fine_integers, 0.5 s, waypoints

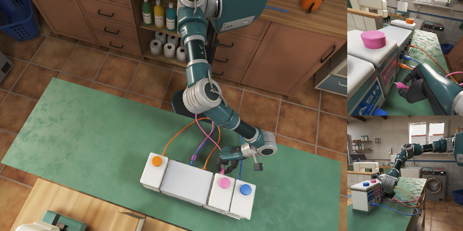R 595 -186 946, 38 -27 -89, -58 -82 0, 5, tips 18 33 124, 15 60 126, 7 45 62, -10 43 56, -22 42 51. Base. Camera 695 -440 1945, -37 12 -92, 31 95 0
59497,-18572,94583,27783,-8836,6819,461,1750,3289,12433,1539,5954,12603,659,4545,6232,-1000,4324,5580,-2190,4193,5098,0,0,0

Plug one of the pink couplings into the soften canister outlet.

60865,-19626,94770,27394,-9573,6830,0,1751,5288,11633,1859,3916,11799,654,4510,6219,-1031,4402,5489,-2161,4223,5041,5,19,-3
